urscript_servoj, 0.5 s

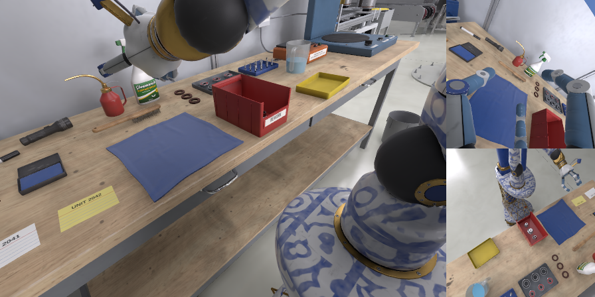R joints -32 -9 11 130 80 -39 19, 500 204 1210, 96 4 -29, 9 -98 16, 86, tips 0 -56 147, 42 24 147, -42 24 147. Torso joints 522. Camera 57 353 1306, 64 -49 -60, -65 -75 -8
servoj([-0.5568, -0.1603, 0.1960, 2.2707, 1.4024, -0.6752, 0.3319])
rq_move(100)
set_thumb([0.000, -0.056, 0.147])
set_index([0.042, 0.024, 0.147])
set_middle([-0.042, 0.024, 0.147])
set_torso([0.522])

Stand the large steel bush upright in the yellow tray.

servoj([-0.5564, -0.1620, 0.1951, 2.2721, 1.3960, -0.6723, 0.3364])
rq_move(151)
set_thumb([0.000, -0.037, 0.147])
set_index([0.031, 0.018, 0.147])
set_middle([-0.031, 0.018, 0.147])
